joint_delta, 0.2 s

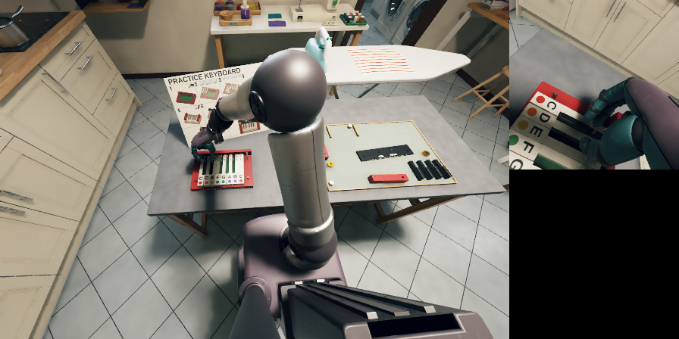R joints -32 29 -6 101 53 52 -93, 406 314 92, -17 0 -99, 4 100 0, 20, tips 15 30 125, 23 64 125, 7 64 125, -10 41 66, -21 39 60. Torso joints 578. Base. Head -4 60. Camera 9 150 667, 50 -4 -87, -8 -100 0

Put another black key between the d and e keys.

R527406460589484475547503t500498500i500501500m500502500l500500500 B500500500
